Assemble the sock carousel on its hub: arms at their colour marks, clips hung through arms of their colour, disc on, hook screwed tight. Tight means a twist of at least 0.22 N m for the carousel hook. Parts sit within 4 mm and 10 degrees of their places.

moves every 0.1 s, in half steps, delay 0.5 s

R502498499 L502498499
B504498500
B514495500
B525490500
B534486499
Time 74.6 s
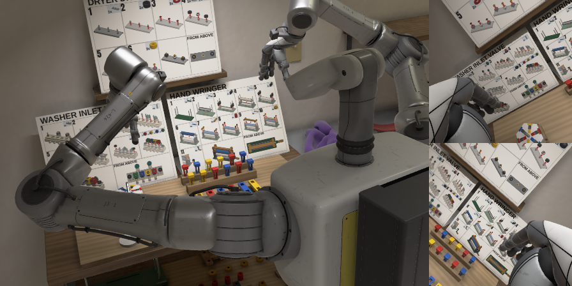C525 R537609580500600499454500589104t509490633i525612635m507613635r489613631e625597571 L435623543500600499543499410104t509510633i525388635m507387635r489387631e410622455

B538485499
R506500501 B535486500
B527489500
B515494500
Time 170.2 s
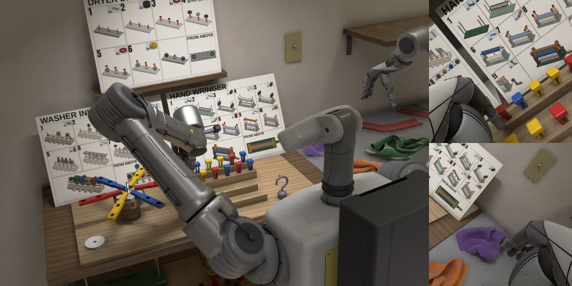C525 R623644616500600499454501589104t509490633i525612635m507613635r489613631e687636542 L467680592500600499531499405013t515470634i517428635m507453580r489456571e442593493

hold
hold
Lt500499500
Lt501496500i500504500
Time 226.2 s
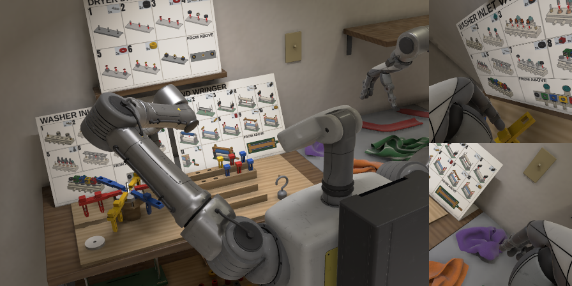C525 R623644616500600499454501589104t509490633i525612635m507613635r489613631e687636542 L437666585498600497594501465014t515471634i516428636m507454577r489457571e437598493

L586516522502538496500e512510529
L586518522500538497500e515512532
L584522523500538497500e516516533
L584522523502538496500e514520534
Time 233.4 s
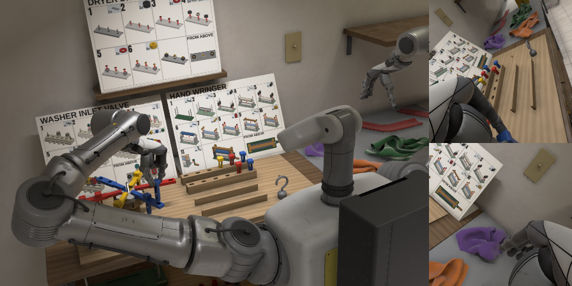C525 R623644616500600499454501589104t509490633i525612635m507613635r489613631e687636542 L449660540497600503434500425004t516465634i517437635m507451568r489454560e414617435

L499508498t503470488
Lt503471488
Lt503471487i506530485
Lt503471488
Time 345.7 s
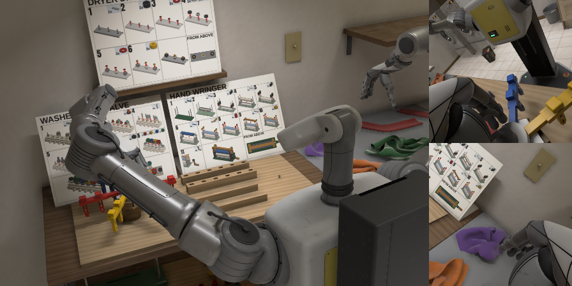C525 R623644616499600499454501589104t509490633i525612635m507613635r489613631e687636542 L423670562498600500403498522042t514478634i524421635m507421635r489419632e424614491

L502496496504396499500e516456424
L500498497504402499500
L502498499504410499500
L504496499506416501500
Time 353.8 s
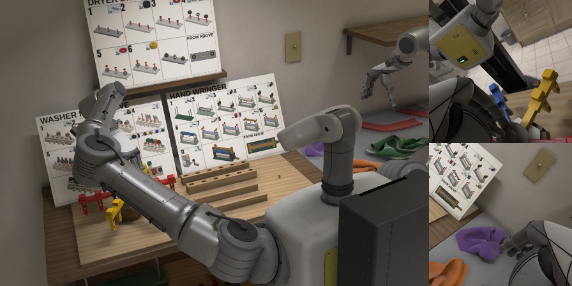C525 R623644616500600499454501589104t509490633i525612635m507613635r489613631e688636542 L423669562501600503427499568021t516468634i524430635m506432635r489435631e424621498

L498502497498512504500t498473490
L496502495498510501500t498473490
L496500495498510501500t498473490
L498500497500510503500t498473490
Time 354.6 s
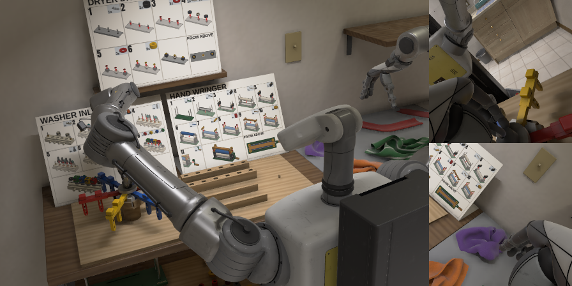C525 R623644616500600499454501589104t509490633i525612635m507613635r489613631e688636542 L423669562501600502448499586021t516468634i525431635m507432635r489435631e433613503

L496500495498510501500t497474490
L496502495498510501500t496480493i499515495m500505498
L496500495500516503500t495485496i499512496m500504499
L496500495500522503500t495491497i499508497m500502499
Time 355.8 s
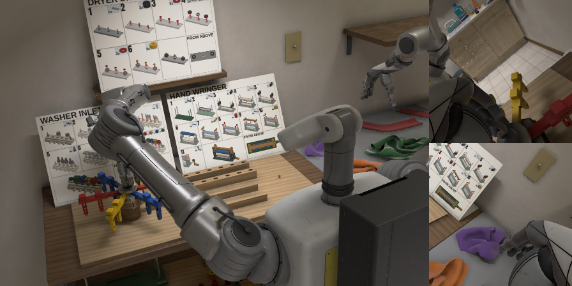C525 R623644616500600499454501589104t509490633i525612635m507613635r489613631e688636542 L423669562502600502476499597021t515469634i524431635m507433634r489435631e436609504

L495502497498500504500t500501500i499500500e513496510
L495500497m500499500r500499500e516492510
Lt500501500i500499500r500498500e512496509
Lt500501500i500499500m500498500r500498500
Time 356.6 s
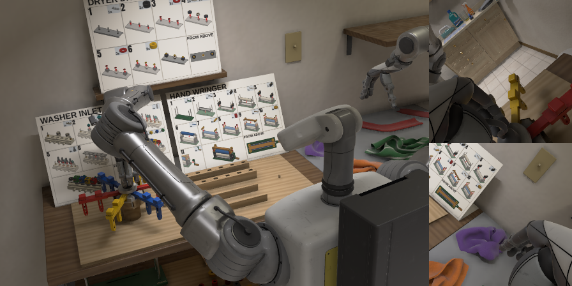C525 R623644616500600499454501589104t509490633i525612635m507613635r489613631e688636542 L424669562502600501480499598024t515471634i524430635m507432635r489435631e438607505

Lm500497500
L499498496500478500500
L499500496500438500500m500501500
L498502497502410499500
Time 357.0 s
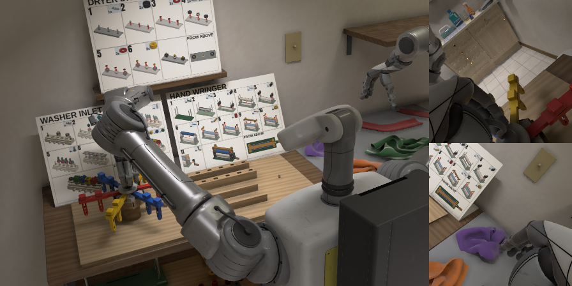C525 R623644616500600499454501589104t509490633i525612635m507613635r489613631e688636542 L423669562501600501480499598031t515474634i524426635m506428635r489431631e438607505

L498502497502402499500e466518473
L499500496502402499500e446524451
L501500494500400497500e430534428
L499500496500400497500e428540412
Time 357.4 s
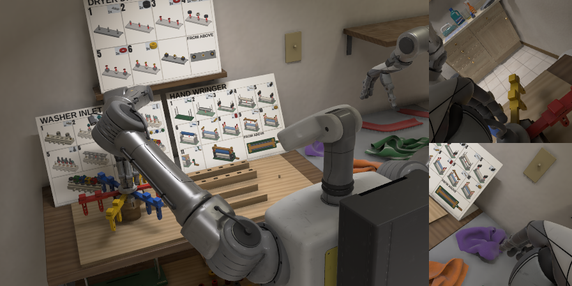C525 R623644616499600499454501589104t509490633i525612635m507613635r489613631e688636542 L423669561500600501474499597042t514478634i525421635m506420635r489420631e438607505

L498500497503400498500e432538401
L498500497503400498500e439540393
L499498496503400498500
L499496496503422498500t501497500i500503500m500503500r500503500
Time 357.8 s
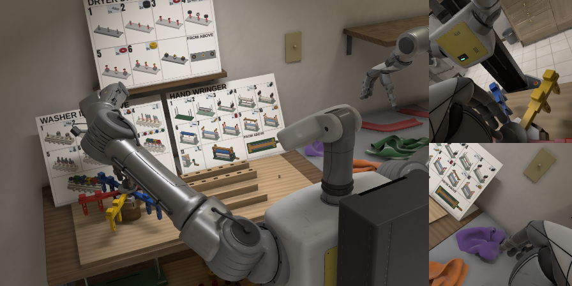C525 R623644616499600499454501589104t509490633i525612635m507613635r489613631e688636542 L423670562499600501418498558042t514478634i525421635m506420635r489420631e430611498

L502494496503462498500t501493500i500506500m500507500r500506500
L502498499t502490500i500509500m500509500r500509500
L501502502t502489500i500510500m500510500r500510500
Lt501496500i500505500m500504500r500506500
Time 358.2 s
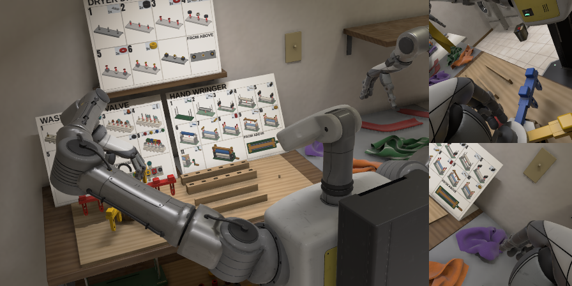C525 R623644616499600499454501589104t509490633i525612635m507613635r489613631e688636542 L422670562498600500401498487042t514478634i525421635m506420635r489420631e416618478

Lt500491497i499504498m500501499
Lt502478492i498509496m500503497
Lt503471489i498514495m500506497
Lt502473489i498515495
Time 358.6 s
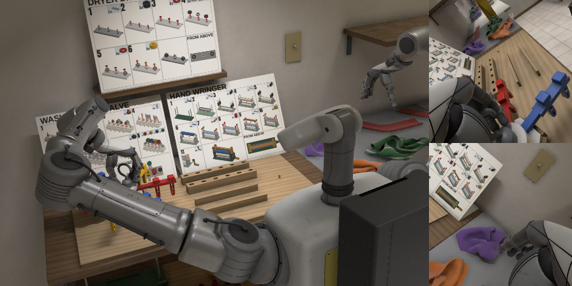C525 R623644616499600499454501589104t509490633i525612635m507613635r489613631e688636542 L423670562499600500411500453029t515472634i525427635m506427635r489426631e414618467

Lt502473490i498517495m500509498r500502500
L502498499501506502500t502473490m500509497
L502500499501516502500t502473490
L500502497500522500500t502473490
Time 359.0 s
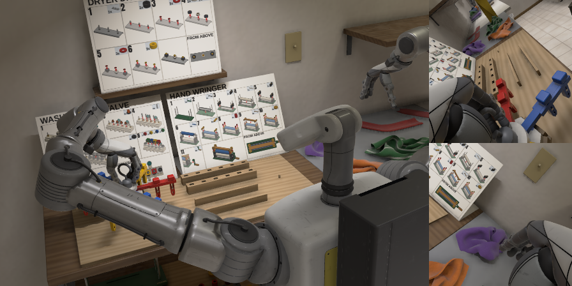C525 R623644616500600499454501589104t509490633i525612635m507613635r489613631e688636542 L422670562500600500411500454023t515469634i525429635m506430635r489432631e413618467

L502502499500526500500t502473489
L503502498500528500500t502473490
L502504496500528500500t502473490
L502502496500524500500t502473490m500507498
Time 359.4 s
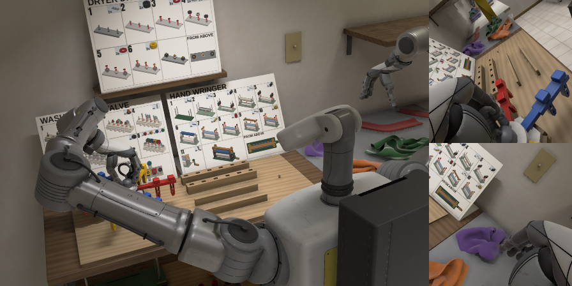C525 R623644616500600499454501589104t509490633i525612635m507613635r489613631e688636542 L422670562499600501411500455022t516467633i525429635m507430635r489433631e413618468

L502502496498518501500t502473490
L502502496498512501500t502473490
L500502497498512501500t502473490
L500502497500512500500t501473490
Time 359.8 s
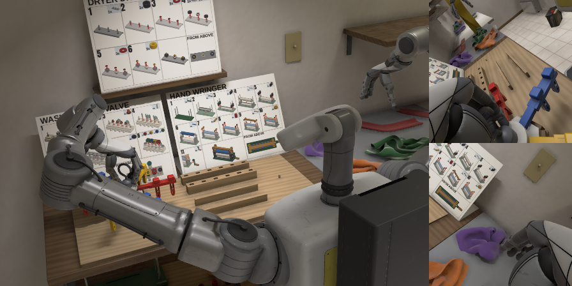C525 R623644616500600499454501589104t509490633i525612635m507613635r489613631e688636542 L422670562500600502404500471021t516467633i524429635m506431634r489434631e414620472

L500498497500496500500t501473490i499518494
Lt501473490
Lt501473490
Lt501473490
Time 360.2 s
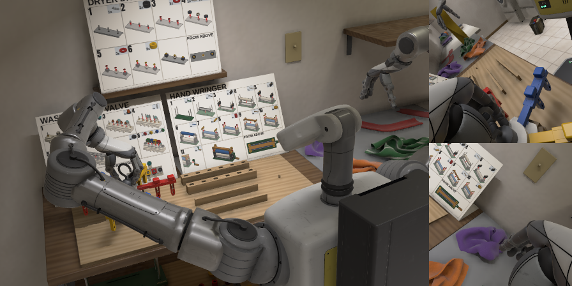C525 R623644616500600499454501589104t509490633i525612635m507613635r489613631e688636542 L422670562500600502401500483021t516467633i524429635m506431635r489434631e414621476

Lt501473490
Lt500483495i499511497m500504498
Lt500497500i500502500m500501500
Lt500501500i500499500m500499500r500499500
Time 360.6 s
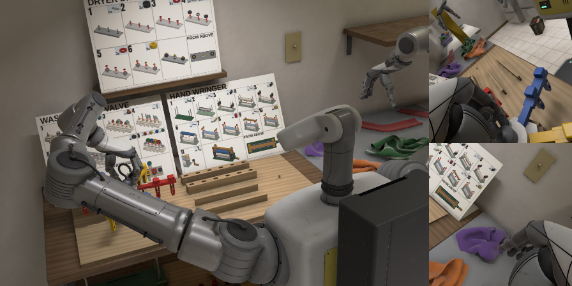C525 R623644616500600499454501589104t509490633i525612635m507613635r489613631e688636542 L422670562500600501402500482021t516467633i525429635m506431635r489434631e414622476

L500498497
L500496497500496500500i500499500m500499500r500498500
L500492497500480500500t500500499i500499500m500499500r500498500
L499484496498468501500t500503500i500496500m500496500r500496500
L499474493500462500500t499508500i500493500m500492500r500489500
L499464493500460500500t498511500i500490500m500489500r500489500e502476463
L498454494500462500500t498511500i500489500m500489500r500488500e507470467
L498442497502462499500t498511500i500489500m500489500r500488500
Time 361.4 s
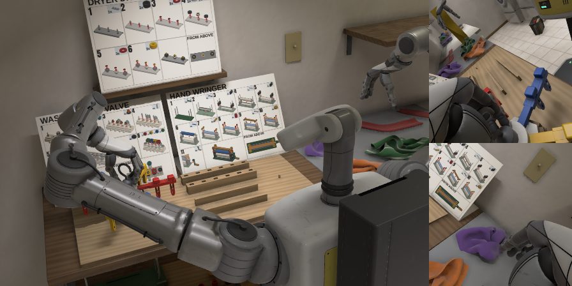C525 R623644616500600499454501589104t509490633i525612635m507613635r489613631e688636542 L423670562500600501402500482025t515470634i525427635m506430635r489432631e414621476

L499430498503462500500i500494500
L499420496501462502500
L501418489500462500500e515466470
L503424478502462499500e513468459
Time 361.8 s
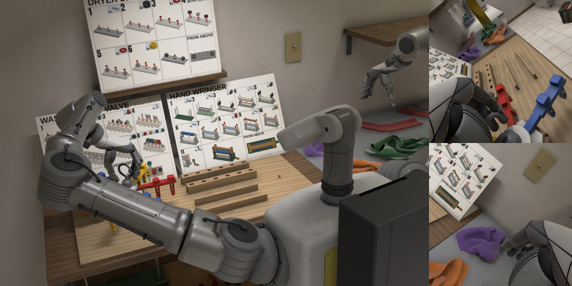C525 R623644616500600499454501589104t509490633i525612635m507613635r489613631e688636542 L422665562499600500410499456041t514477634i525420636m506421635r489422631e414618468

L508436461502462499500e510476444
L511452443500462500500
L512466422500462500500
L515480406500462500500
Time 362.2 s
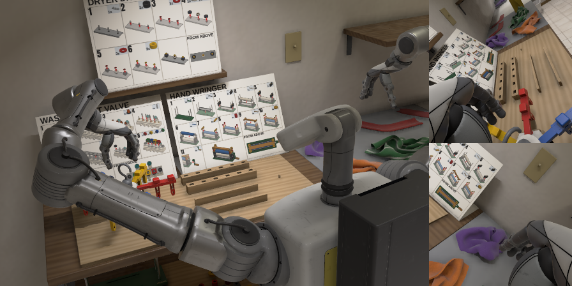C525 R623644616500600499454501589104t509490633i525612635m507613635r489613631e688636542 L422651562499600500426499433061t512488634i525410636m506411635r489411631e416611461

L517492402500462500500
L519498404500468500500
L519500404
L515500406499496498500
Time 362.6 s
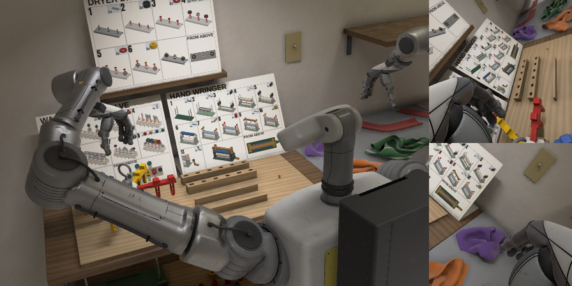C525 R623644616500600499454501589104t509490633i525612635m507613635r489613631e688636542 L423637554499600500448500414062t512488634i525410636m506410635r489410631e418606448

L513498416
L513496429
L510496449
L507496467
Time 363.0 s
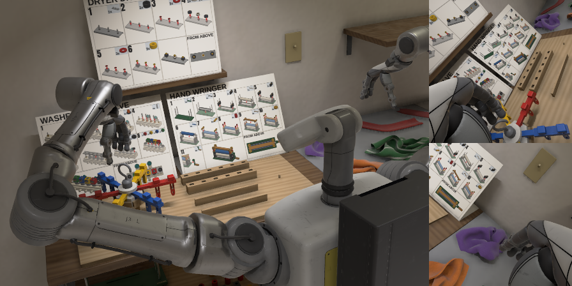C525 R623644616500600499454501589104t509490633i525612635m507613635r489613631e687636542 L427635534499600501473500404062t512488634i525410636m506410635r489410631e417612426

L503498485
hold
hold
hold
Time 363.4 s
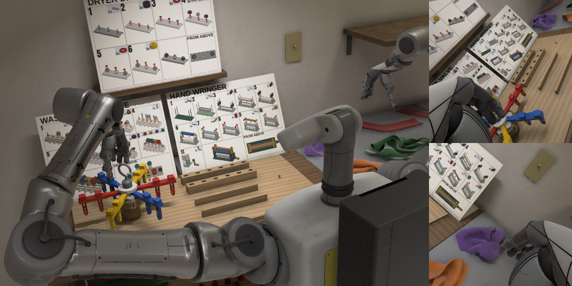C525 R623644616500600499454501589104t509490633i525612635m507613635r489613631e687636542 L430635516499600501476501403062t512488634i525410636m506410635r489410631e419622411

hold
hold
L502498499
hold
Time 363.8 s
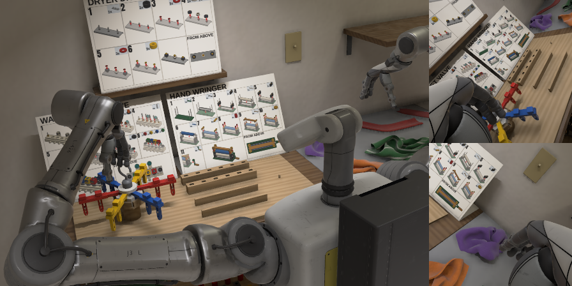C525 R623644616500600499454501589104t509490633i525612635m507613635r489613631e687636542 L430635512499600500475500403062t512488634i525410636m506410635r489410631e419624409

hold
hold
hold
hold
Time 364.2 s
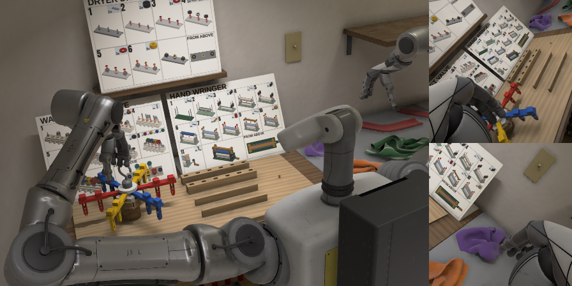C525 R623644616500600499454501589104t509490633i525612635m507613635r489613631e687636542 L430635512500600500475500403062t512488634i525410636m506410635r489410631e419624409

hold
hold
hold
hold
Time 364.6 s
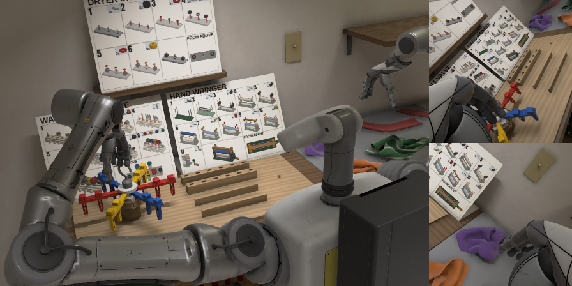C525 R623644616500600499454501589104t509490633i525612635m507613635r489613631e687636542 L431635512500600500475500403062t512488634i525410636m506410635r489410631e419624409

done
